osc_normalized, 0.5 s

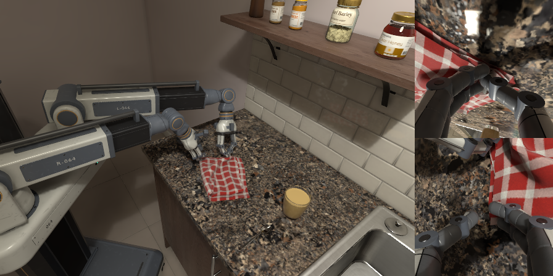R 481 310 42, 33 38 -86, 28 -91 -30, 17, tips 0 -15 146, 12 14 147, -12 24 150. L 592 338 27, 14 -48 -87, 75 63 -22, 0, tips 0 4 145, 12 -2 146, -12 -7 147. Camera 646 -485 744, -14 78 -61, 98 19 2

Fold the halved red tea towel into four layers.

[0.245, -0.280, 0.168, 0.088, 0.212, 0.109, 0.81, 0.000, 0.000, 0.000, 0.000, 0.000, 0.000, 0.000, -0.049, -0.018, -0.004, 0.001, 0.013, 0.219, 0.033, -0.124, 1.00, 0.000, 0.036, 0.014, 0.000, -0.022, 0.012, 0.000, -0.026, 0.011]
